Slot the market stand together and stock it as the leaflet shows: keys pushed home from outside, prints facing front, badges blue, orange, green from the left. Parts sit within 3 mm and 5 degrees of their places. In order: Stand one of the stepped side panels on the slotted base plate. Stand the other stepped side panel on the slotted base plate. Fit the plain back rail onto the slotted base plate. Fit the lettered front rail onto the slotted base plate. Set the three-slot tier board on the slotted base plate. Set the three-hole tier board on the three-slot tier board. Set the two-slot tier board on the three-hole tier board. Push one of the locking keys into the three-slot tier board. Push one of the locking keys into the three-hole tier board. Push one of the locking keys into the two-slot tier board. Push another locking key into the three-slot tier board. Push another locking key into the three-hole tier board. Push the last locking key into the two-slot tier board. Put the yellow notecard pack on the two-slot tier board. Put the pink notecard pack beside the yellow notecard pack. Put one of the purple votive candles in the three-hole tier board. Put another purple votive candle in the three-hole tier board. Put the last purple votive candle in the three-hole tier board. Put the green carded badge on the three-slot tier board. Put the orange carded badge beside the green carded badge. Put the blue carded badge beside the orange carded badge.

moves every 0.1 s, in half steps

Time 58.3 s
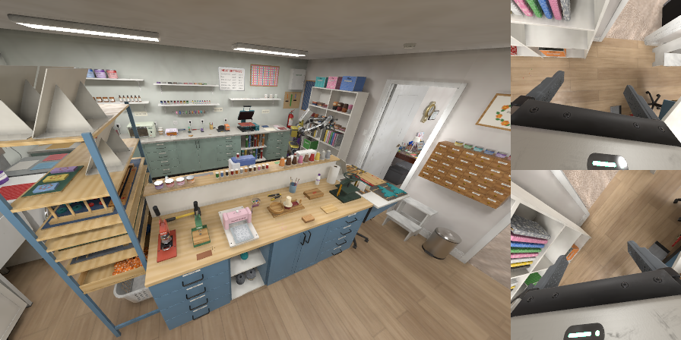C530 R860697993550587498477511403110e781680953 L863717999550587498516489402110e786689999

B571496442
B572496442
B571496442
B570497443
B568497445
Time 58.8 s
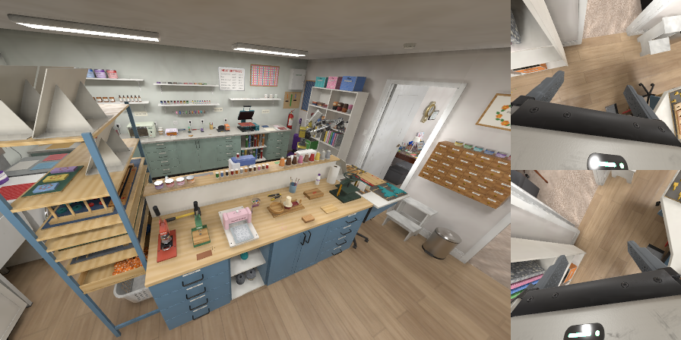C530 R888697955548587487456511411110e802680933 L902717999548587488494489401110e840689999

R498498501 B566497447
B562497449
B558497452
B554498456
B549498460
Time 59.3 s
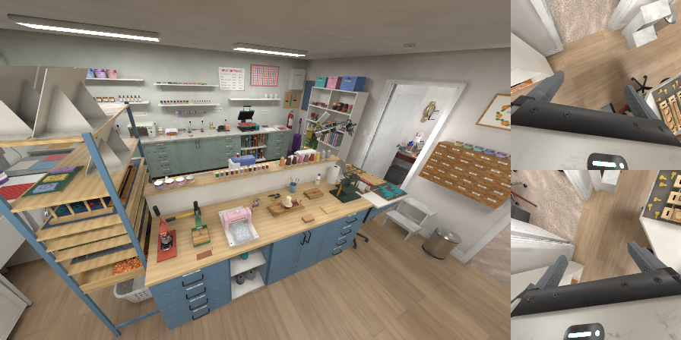C530 R904697919545587479441511420110e816679913 L927717967545587479476489403110e880689999

B544498464
B539499469
B532500474
L499498503 B526500479
B519500484
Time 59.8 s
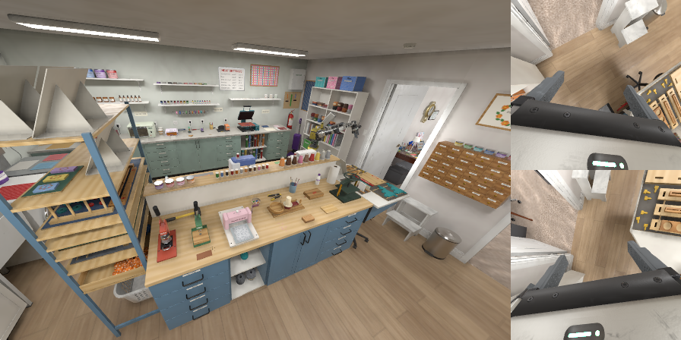C530 R911697898543587474433511427110e823680900 L938717943543587474467489406110e902689999

R499498503 L499498503 B512500489
B505500495
hold
hold
hold
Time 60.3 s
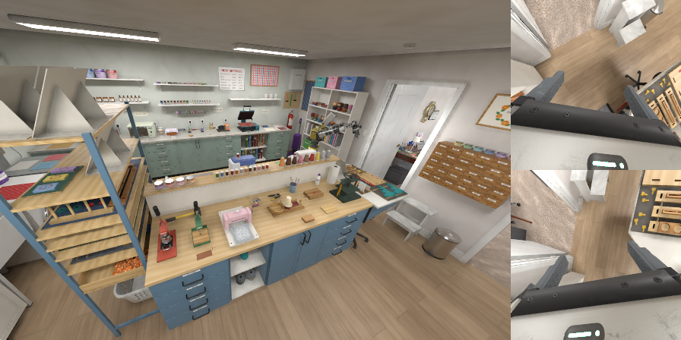C530 R911697896542587473432511428110e824679898 L939717941542587474465489407110e905689999

hold
hold
hold
hold
B507500509
B521500524
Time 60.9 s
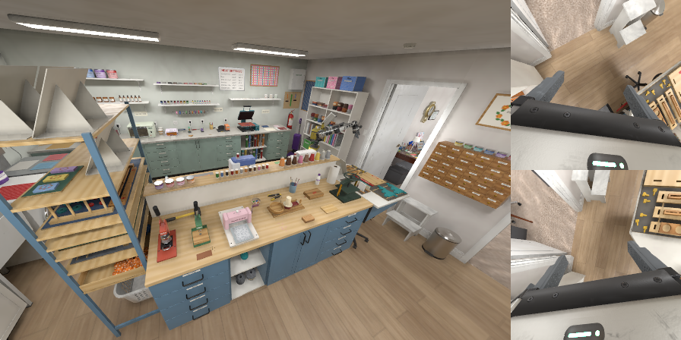C530 R912696897543586474432511427110e825679898 L940717941543587474466489407110e905689999

R507502501 B534501538
L511506500 B537502541
L505504502 B529501532
B514500514
R488494499 L488494499 B506500502
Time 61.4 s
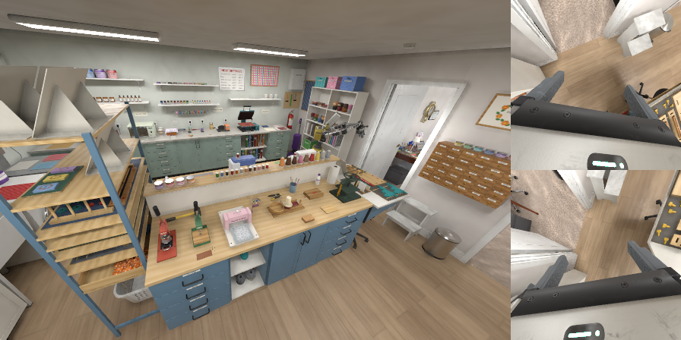C530 R938697903545587479441511420110e850679895 L960717951545587479477489403110e915689999

B511500498
B522500499
L510506498 B533500500
B542500500
B549500500
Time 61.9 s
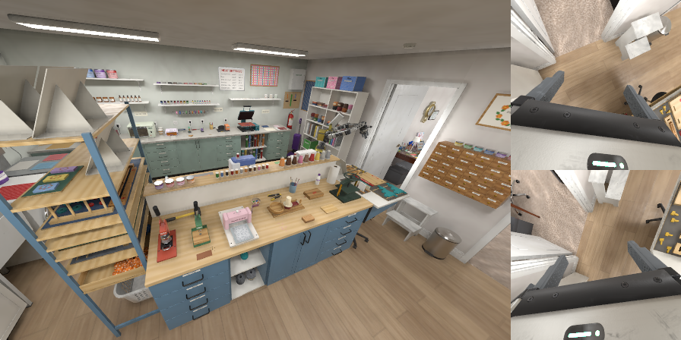C530 R951697896545587478441511420110e862679889 L974717944545587479477489403110e927689999

B555500500
B560500500
B564500500
B567500500
B568500500
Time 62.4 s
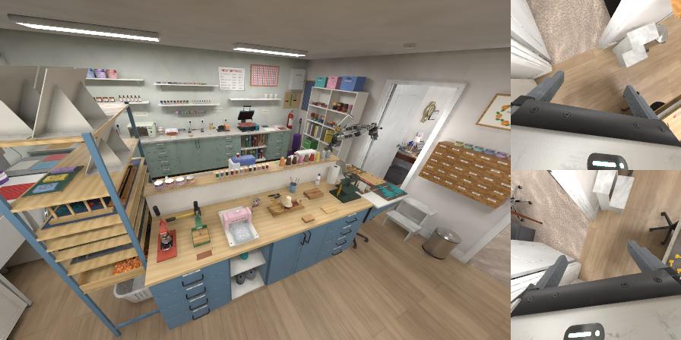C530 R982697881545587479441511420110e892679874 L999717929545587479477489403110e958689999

B569500500
B568500499
B565500499
B561500500
B556500500
